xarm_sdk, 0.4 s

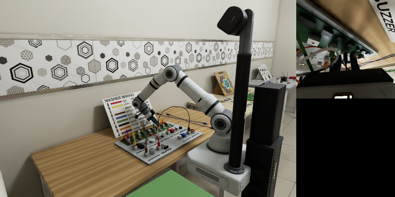R 558 17 876, -45 -45 -77, 71 -71 0, 26. Base. Camera -384 958 1415, 72 -65 -25, -68 -73 -3
arm.set_servo_cartesian([557.7, 17.0, 876.2, -179.7, 39.6, 45.1])
arm.set_gripper_position(199)
base.move(0.0, 0.0, 0.0)

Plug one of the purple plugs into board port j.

arm.set_servo_cartesian([569.9, 18.1, 928.8, -179.7, 34.8, 44.1])
